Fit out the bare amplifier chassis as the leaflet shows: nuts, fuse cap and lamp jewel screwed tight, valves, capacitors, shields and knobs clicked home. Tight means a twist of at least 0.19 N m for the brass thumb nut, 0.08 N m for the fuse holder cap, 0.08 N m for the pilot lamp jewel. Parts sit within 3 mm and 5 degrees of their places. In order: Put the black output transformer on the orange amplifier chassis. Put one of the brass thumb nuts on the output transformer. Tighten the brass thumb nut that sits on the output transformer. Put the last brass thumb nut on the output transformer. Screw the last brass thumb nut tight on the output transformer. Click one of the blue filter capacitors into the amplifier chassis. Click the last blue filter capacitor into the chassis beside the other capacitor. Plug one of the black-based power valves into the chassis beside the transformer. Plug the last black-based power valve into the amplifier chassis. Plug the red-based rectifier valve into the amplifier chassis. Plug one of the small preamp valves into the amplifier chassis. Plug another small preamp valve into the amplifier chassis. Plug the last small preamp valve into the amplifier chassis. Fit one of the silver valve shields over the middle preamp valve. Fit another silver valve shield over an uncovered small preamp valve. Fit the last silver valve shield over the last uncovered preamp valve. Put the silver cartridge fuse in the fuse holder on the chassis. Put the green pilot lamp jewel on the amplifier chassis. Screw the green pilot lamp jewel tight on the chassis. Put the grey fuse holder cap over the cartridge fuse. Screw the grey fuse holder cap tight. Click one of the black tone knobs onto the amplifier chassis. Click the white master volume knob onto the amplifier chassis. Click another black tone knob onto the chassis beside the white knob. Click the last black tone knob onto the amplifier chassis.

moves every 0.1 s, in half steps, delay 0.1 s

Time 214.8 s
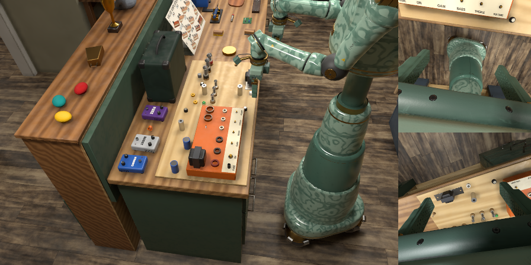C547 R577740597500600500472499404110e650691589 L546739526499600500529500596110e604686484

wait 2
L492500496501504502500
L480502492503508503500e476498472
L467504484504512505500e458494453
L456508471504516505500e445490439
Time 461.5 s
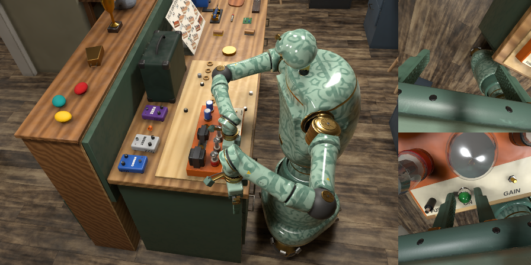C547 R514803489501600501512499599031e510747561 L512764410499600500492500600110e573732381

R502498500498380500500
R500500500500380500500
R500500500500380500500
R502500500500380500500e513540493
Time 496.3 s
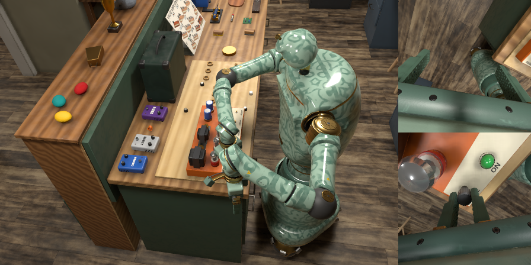C547 R511800473501600500587499549021e514740546 L512764410499600500492500600110e573732381

R498498500500622500500
R498498500502624500500
R498498500502624500500
R498498500500622500500
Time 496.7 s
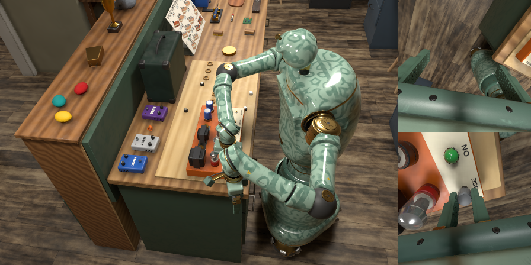C547 R511800473501600500593499462021e515732545 L512764410499600500493500600110e573732381

R498498500500620502500
R498498500500622500500
R498498500500624500500e507476495
R498498500500624502500e506484497
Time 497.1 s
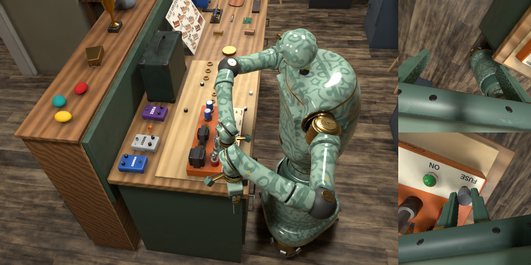C547 R510800473501600499529499404021e517724543 L512764410499600500493500600110e573732381

R498498500500622502500e506486497
R498496500500614500500
R498496500500572500500
R498496500500528502500
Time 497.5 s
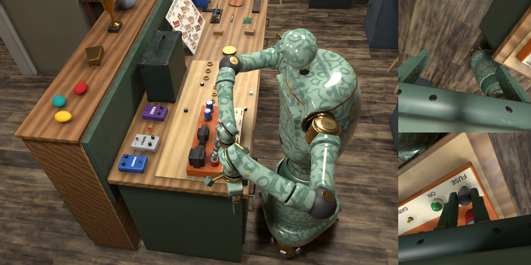C547 R510800474500600499449499414021e518721542 L512764410499600500492500600110e573732381

hold
R498496500500500500500
hold
R498496500500492500515
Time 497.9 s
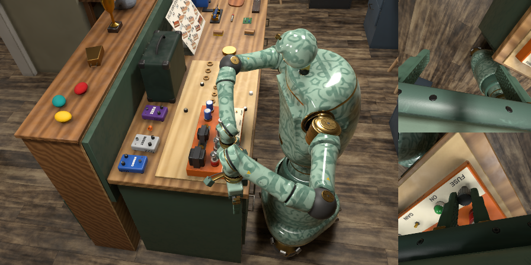C547 R510800474500600499444499417021e519719542 L512764410499600500493500600110e573732381

R498496500500448502509
R500498500500404500500
R502500500500382500500
R502500500500376500500
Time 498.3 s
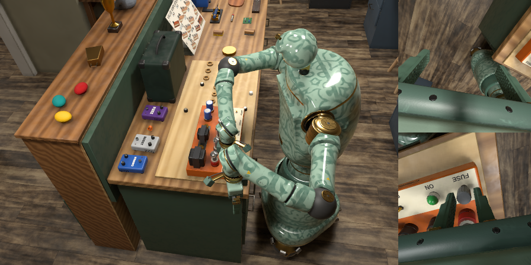C547 R510800473500600499486499401030e517723543 L512764410499600500493500600110e573732381

R502500502500376500500
R502502502500378500500
R502500502500378500500
R502500500500378500500
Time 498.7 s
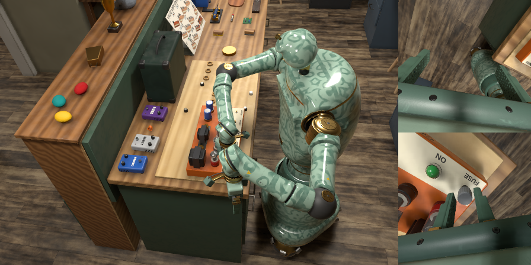C547 R510800473501600499570499428030e515732545 L512764410499600500493500600110e573732381

R500500500500378500500
R502500500500378500500
R500500502500378502500
R502500502500378502500
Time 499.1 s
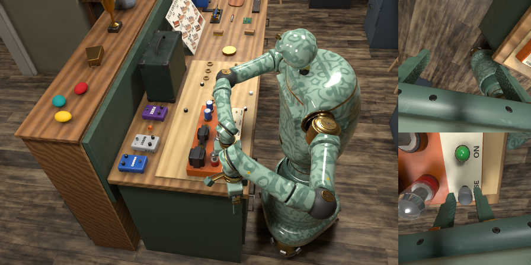C547 R511800473502600500600498509030e514740546 L512764410499600500492500600110e573732381

R502500500500376500500
R502500500500378500500
R500500500500378500500
R500498500500378500500
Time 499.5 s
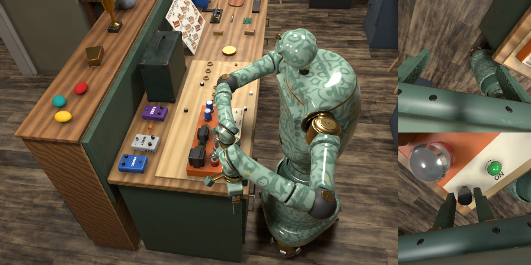C547 R511800474501600501555499584030e515747546 L512764409499600500492500600110e573732381

R502498500500378500500
R502500502498378502500
R500500502498378502500
R500500500500376500500e513540493
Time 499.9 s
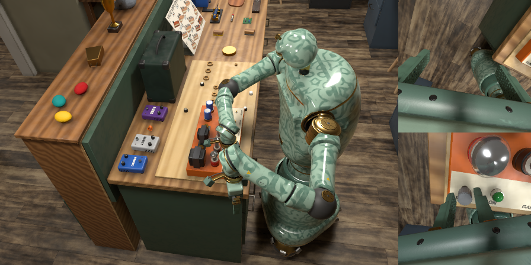C547 R511800474500600501469499595030e516754545 L512764409499600500493500600110e573732381

R502500500500378500500
R502500500500378500500e507520497
R500498502500378502500e502504500
R500498502500394500480e500498502
